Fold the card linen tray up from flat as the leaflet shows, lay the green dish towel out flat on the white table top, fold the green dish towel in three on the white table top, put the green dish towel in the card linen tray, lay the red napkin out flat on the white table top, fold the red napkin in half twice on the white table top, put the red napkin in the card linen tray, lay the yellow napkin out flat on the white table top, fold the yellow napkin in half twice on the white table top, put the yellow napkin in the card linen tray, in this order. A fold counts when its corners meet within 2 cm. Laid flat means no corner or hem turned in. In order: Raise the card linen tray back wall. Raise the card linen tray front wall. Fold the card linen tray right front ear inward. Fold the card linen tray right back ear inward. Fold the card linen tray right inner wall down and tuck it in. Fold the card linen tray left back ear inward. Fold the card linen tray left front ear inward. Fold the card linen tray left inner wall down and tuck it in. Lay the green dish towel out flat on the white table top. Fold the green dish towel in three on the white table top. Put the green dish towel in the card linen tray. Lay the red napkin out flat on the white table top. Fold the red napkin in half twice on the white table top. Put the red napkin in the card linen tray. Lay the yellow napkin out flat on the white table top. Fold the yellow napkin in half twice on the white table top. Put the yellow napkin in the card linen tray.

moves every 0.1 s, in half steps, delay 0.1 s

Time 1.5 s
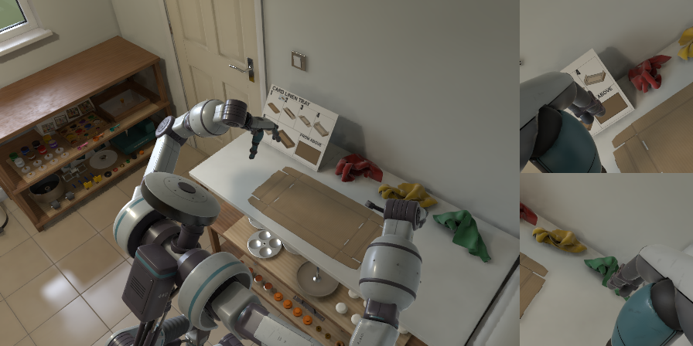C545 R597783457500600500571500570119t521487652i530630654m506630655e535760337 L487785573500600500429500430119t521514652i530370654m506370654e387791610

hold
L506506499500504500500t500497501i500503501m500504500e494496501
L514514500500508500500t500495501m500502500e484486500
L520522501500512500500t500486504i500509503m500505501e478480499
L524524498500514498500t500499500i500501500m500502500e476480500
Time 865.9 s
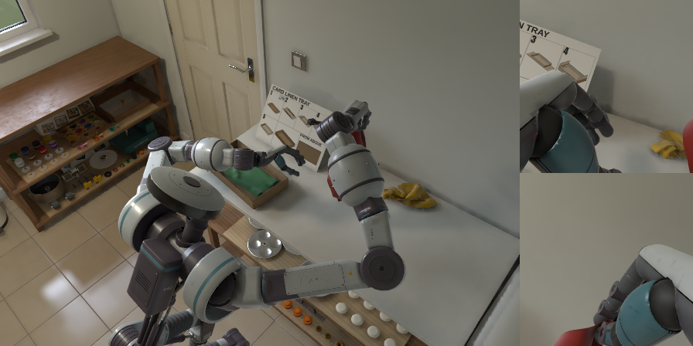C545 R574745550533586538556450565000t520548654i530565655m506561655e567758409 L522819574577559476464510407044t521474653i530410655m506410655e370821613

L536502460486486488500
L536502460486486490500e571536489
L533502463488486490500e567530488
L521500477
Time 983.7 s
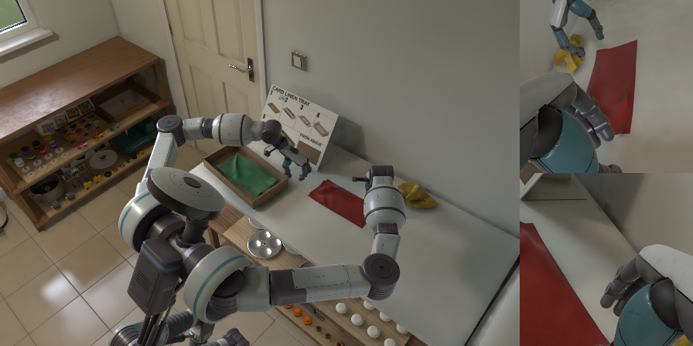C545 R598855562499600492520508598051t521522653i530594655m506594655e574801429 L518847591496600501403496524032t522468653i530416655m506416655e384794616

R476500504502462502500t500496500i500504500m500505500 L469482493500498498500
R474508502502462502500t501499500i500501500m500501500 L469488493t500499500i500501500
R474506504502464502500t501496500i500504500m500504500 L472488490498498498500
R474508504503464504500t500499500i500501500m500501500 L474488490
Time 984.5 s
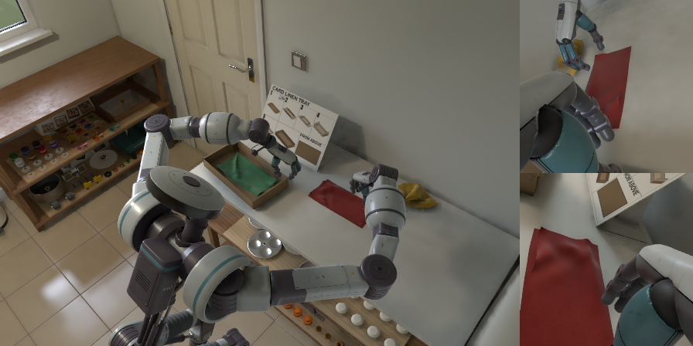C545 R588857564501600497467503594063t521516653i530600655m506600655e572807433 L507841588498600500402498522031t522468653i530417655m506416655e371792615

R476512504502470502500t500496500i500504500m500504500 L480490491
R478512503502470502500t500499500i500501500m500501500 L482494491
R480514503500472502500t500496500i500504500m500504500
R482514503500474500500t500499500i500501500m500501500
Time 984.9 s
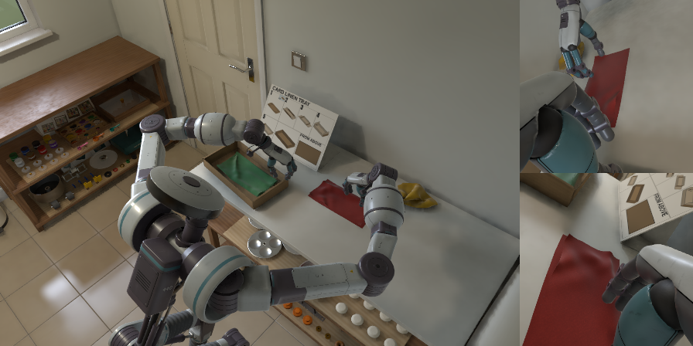C545 R583859565500600500447501585069t521513653i530603655m506603655e572810437 L502840586500600500402499521031t522468653i530417655m506417655e367792615

R484518504500476500500t500496500i500504500m500504500 L500500500
R486522502500478500500t500499500i500501500m500501500
R486526502498480500500t500496500i500504500m500504500
R488524502498480500500t500493500i500506500m500506500e495506521
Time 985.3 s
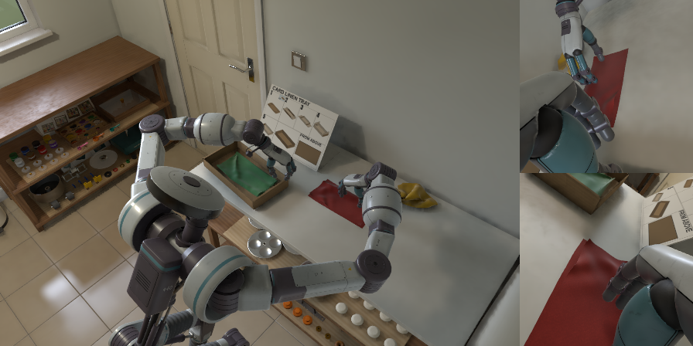C545 R579863565500600500433500574075t521511653i530606655m506606655e570813442 L502840585499600500402499521031t522468653i530417655m506417655e366792615

R492520501t500490500i500509500m500509500e498502514 Le498494500
R498512500t500489500i500511500m500510500
R500510500500500500500t500489500i500511500m500511500
R500510498t500489500i500509500m500511500
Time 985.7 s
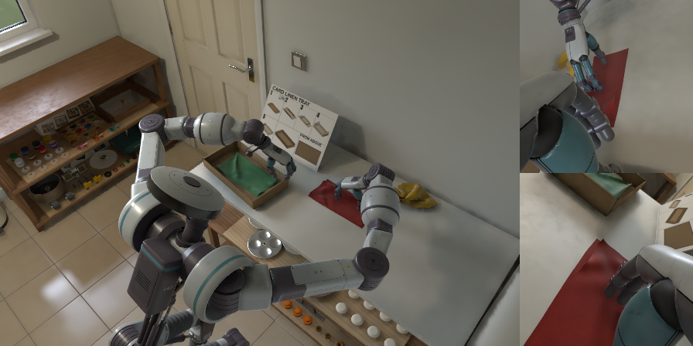C545 R578867566500600499426501568093t521501653i530615655m506615655e570814444 L502840585499600500402499521031t522468653i530417655m506417655e366791615

R500512500t500489499i500507500m500511500
R500510500i500505500m500508500
Ri500505499m500506500
Rm500504500
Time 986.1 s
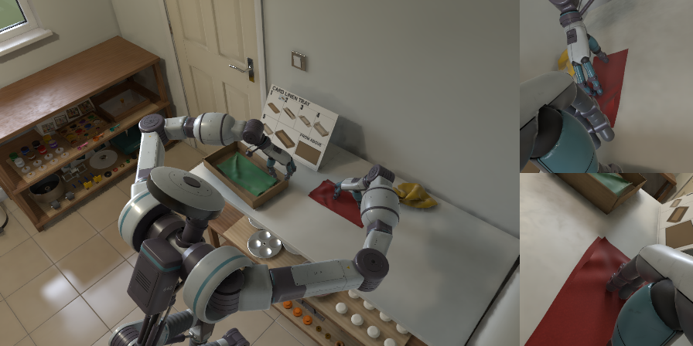C545 R578868566500600500426500568119t521488652i530627655m506627655e570815444 L502840585499600500402499521031t522468653i530417655m506417655e366791615

Rm500503500
hold
Rm500502500
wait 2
R500506500
R500508500500500502500
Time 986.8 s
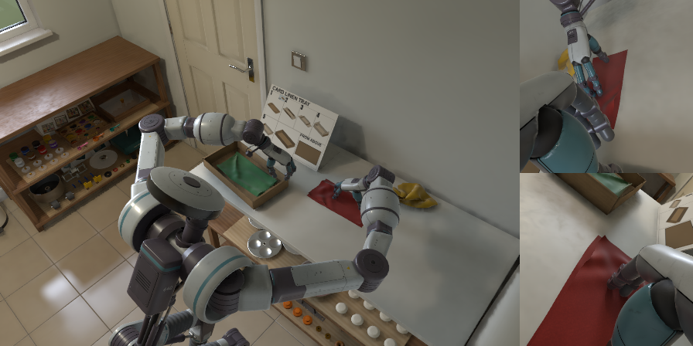C545 R578869565500600500426500568119t521487652i530629654m506632654e570815444 L502840585499600500402499521031t522468653i530417655m506417655e366791615

R500510500m500500501
Rm500499500
Rt501500500
hold
hold
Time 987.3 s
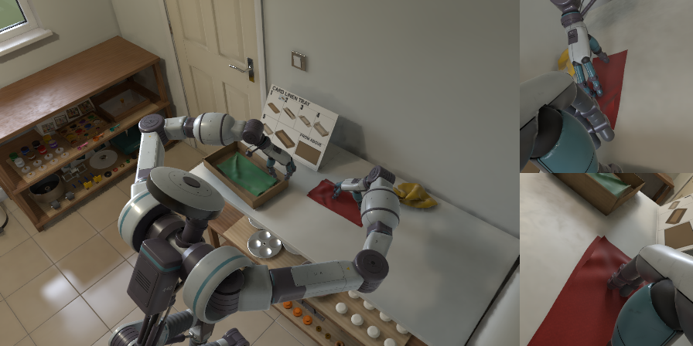C545 R578869565499600501426499568119t521486652i530629654m506632654e570816444 L502840585499600500402499521031t522468653i530417655m506417655e366791615

Rm500498501
R502508500500500500500
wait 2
R501508496498502500500t501501501
R500508490498508500500m500497501
R500510484500512500500
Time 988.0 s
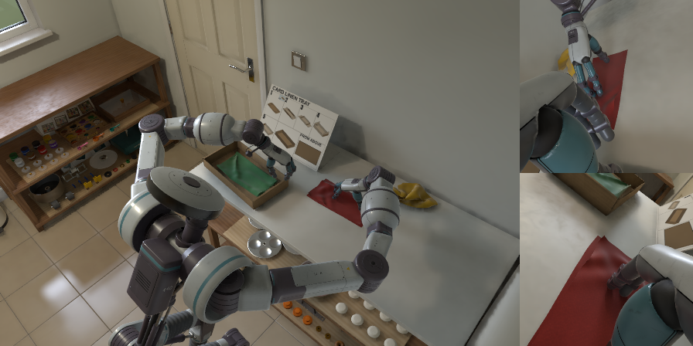C545 R577869565499600501427498568119t521486652i530629654m506632654e570816444 L502840585499600500402499521031t522468653i530417655m506417655e366791615

R499510480500514500500
R499510478498514500500t502501501
R497510478498516500500
R496510476498518500500m501496501
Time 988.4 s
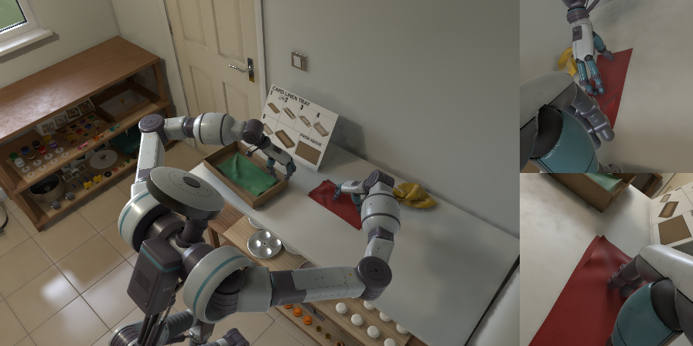C545 R577869562499600501434498575119t521486652i530629654m506631655e571816437 L502840585499600500402499521031t522468653i530417655m506417655e366791615

R494510475498520500500
R494510471498522500500
R492510471500522500500m501496500
R491510469500522500500m500495500
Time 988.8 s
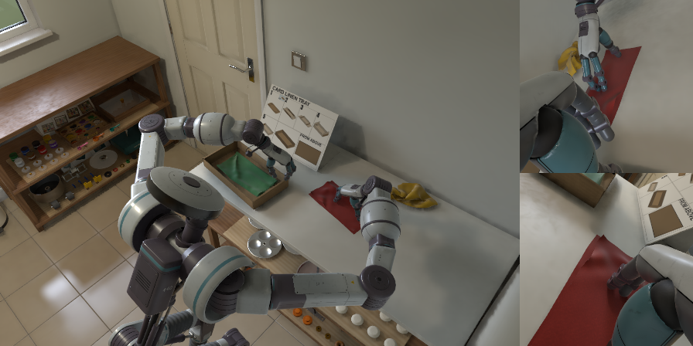C545 R575869557499600501445498583119t522487652i530629654m506631655e572816428 L502840585499600500402499521031t522468653i530417655m506417655e366791615

R489510469498522500500
R487510470498524502500
R485510470498524502500m500498501
R483510470500522500500
